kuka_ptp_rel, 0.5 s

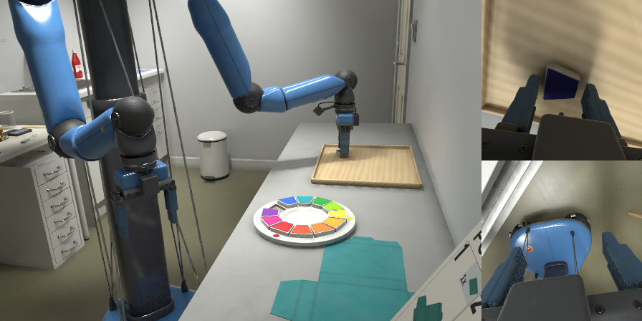R joints -12 4 110 0 -113 12, 439 -142 87, 0 0 -100, 0 -100 0, 94. L joints 68 14 87 0 -101 -20, 246 625 36, 0 -1 -100, 75 -67 1, 53. Torso joints 735. Camera 1193 -393 474, -80 51 -32, 55 83 -6

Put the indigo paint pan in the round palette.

L: PTP_REL {A1 -0.01, A2 -0.23, A3 -1.06, A4 0.00, A5 1.30, A6 0.01}
